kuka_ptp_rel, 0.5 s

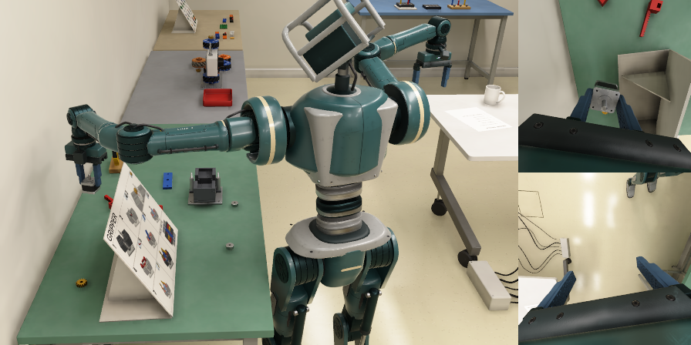R joints 102 2 77 82 79 104 94, 390 -546 396, 0 0 -100, 0 100 0, 110. L joints 54 90 -57 71 -89 87 -52, 345 655 229, -1 0 -100, -54 -84 0, 42. Torso joints 502. Base. Camera -1226 674 1046, 83 -30 -46, -33 -94 1

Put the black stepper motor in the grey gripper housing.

R: PTP_REL {A1 0.14, A2 0.03, A3 -0.10, A4 -0.04, A5 -0.10, A6 0.11, A7 -0.04}
L: PTP_REL {A1 9.15, A2 -17.99, A3 2.55, A4 -2.21, A5 -11.65, A6 9.04, A7 17.66}
L: GRIP(30.5)
SET_torso({t1 -1.2})
